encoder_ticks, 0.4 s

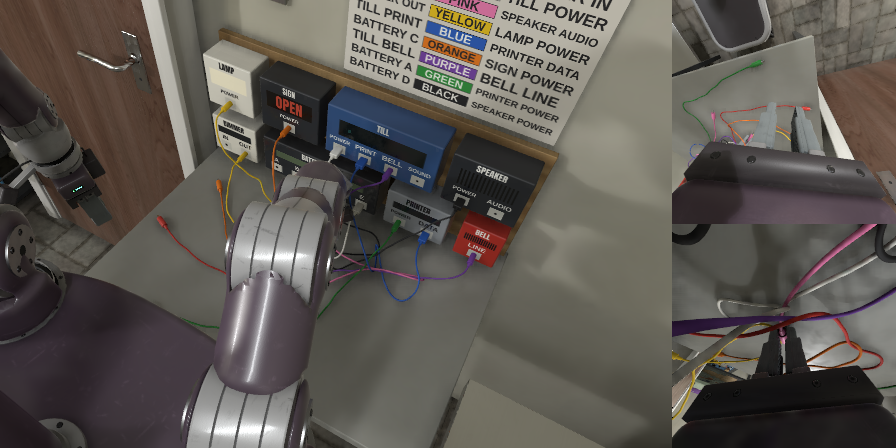R joints -19 60 53 24 38 45 -149, 504 67 22, -6 44 -90, -65 -70 -30, 11. L joints 32 -14 50 123 23 18 -78, 268 286 208, 12 -6 -99, 42 91 -1, 24. Torso joints 783. Base. Camera -50 -307 896, 57 26 -78, 48 -87 6
1832,2727,2646,2321,2481,2560,353,11,2410,1886,2614,3451,2304,2257,1161,24,783,0,0,2048

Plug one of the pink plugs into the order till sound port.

1814,2594,2739,2418,2526,2413,542,0,2411,1884,2614,3452,2304,2257,1160,24,783,0,0,2048
